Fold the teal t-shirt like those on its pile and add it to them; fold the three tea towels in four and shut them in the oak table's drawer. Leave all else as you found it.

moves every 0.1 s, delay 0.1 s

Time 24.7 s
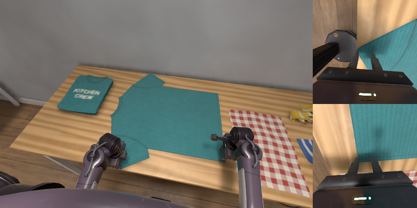C552 R585691314500600500517500599036e560628228 L456691304500600500517500599036e443623216 E512552

R499499497 L500500497 B502500500
R499499495 L499499495 B504500500
R499500494 L498499494 B506500501
R499500492 L498500493 B507500501
R498499491 L499500491 B508500501
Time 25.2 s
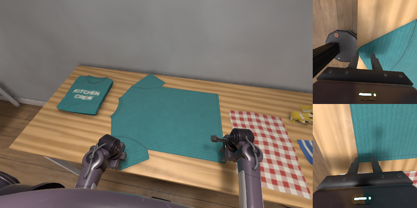C552 R585691312500600500517500599036e559629226 L456691302500600500517500599036e443623214 E512552

R498499489 L498499490 B510499500
R498500488 L497499489 B511499501
R498500487 L498500488 B512500501
R497500486 L498500487 B513500501
R497499485 L497500486500501500500 B514499501
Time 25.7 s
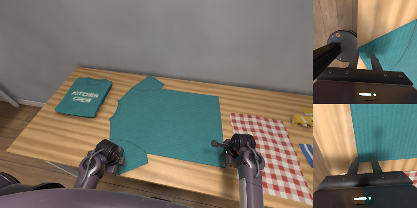C552 R584691305500600500517500599036e557629219 L455691295500600500517500599036e441620208 E512552

R497499484 L497500485 B514499501
R497500484500501500500 L497499485 B515500501
R497500483 L497499484 B516500501
R497499483 L496500484 B516500502
R497499483 L496500484 B516499502
